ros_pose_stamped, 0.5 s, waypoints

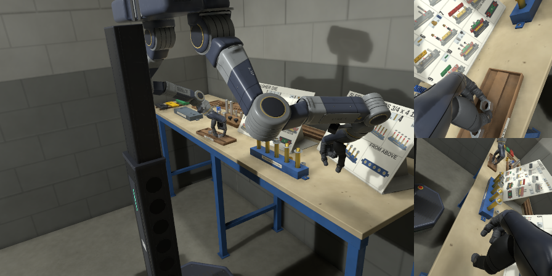R 376 -405 143, 0 -1 -100, 14 99 -1, 23, tips 16 20 124, 15 73 125, 7 43 74, -10 41 66, -21 39 60. L 405 349 27, 0 0 -100, -84 55 0, 9, tips 15 -30 124, 15 -64 126, 7 -44 64, -10 -41 57, -21 -41 51. Base. Camera -357 -979 595, 43 83 -35, 87 -48 -8
right_pose: {position: {x: 0.3760, y: -0.4050, z: 0.1435}, orientation: {x: 0.069, y: 0.998, z: -0.003, w: 0.000}}
right_gripper: {position: 0.0233}
right_thumb: {thumb_x: 0.0155, thumb_y: 0.0199, thumb_z: 0.1241}
right_index: {index_x: 0.0151, index_y: 0.0730, index_z: 0.1253}
right_middle: {middle_x: 0.0066, middle_y: 0.0435, middle_z: 0.0738}
right_ring: {ring_x: -0.0101, ring_y: 0.0406, ring_z: 0.0660}
right_little: {little_x: -0.0214, little_y: 0.0389, little_z: 0.0597}
left_pose: {position: {x: 0.4047, y: 0.3486, z: 0.0273}, orientation: {x: 0.475, y: -0.880, z: -0.002, w: 0.001}}
left_gripper: {position: 0.0092}
left_thumb: {thumb_x: 0.0147, thumb_y: -0.0299, thumb_z: 0.1239}
left_index: {index_x: 0.0150, index_y: -0.0644, index_z: 0.1256}
left_middle: {middle_x: 0.0068, middle_y: -0.0438, middle_z: 0.0639}
left_ring: {ring_x: -0.0097, ring_y: -0.0414, ring_z: 0.0570}
left_little: {little_x: -0.0212, little_y: -0.0411, little_z: 0.0514}
base: {forward: 0.0000, left: 0.0000, turn_left: 0.000}

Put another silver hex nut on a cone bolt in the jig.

right_pose: {position: {x: 0.3760, y: -0.4051, z: 0.1435}, orientation: {x: 0.069, y: 0.998, z: -0.003, w: 0.001}}
right_gripper: {position: 0.0231}
right_thumb: {thumb_x: 0.0156, thumb_y: 0.0199, thumb_z: 0.1241}
right_index: {index_x: 0.0154, index_y: 0.0729, index_z: 0.1253}
right_middle: {middle_x: 0.0066, middle_y: 0.0435, middle_z: 0.0739}
right_ring: {ring_x: -0.0101, ring_y: 0.0407, ring_z: 0.0659}
right_little: {little_x: -0.0213, little_y: 0.0389, little_z: 0.0597}
left_pose: {position: {x: 0.4051, y: 0.3481, z: 0.0414}, orientation: {x: 0.474, y: -0.880, z: -0.002, w: 0.001}}
left_gripper: {position: 0.0000}
left_thumb: {thumb_x: 0.0157, thumb_y: -0.0339, thumb_z: 0.1229}
left_index: {index_x: 0.0160, index_y: -0.0604, index_z: 0.1246}
left_middle: {middle_x: 0.0068, middle_y: -0.0446, middle_z: 0.0650}
left_ring: {ring_x: -0.0104, ring_y: -0.0421, ring_z: 0.0582}
left_little: {little_x: -0.0214, little_y: -0.0414, little_z: 0.0520}
base: {forward: -0.0001, left: 0.0001, turn_left: 0.000}
